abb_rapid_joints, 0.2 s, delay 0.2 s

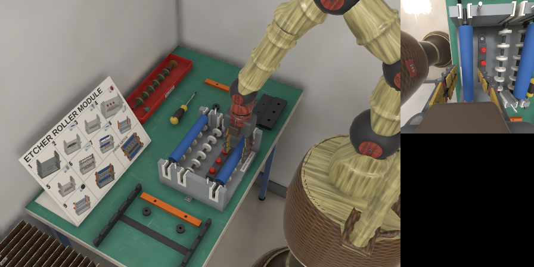R joints 0 -1 46 115 0 20 -90, 402 1 126, 1 0 -100, 100 -1 1, 56. Torso joints 361. Base. Camera 95 818 1232, 31 -57 -76, -88 -48 0
MoveAbsJ [0.0,-0.9,46.0,114.7,0.0,19.6,-89.6], vmax, fine, tool0;
g_MoveTo 55.5;
Set_torso [360.9];
Set_base [0.0,0.0,0.0];

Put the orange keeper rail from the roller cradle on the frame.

MoveAbsJ [-4.2,-1.7,43.2,113.7,0.1,24.7,-76.9], vmax, fine, tool0;
Set_base [-0.1,0.0,0.0];
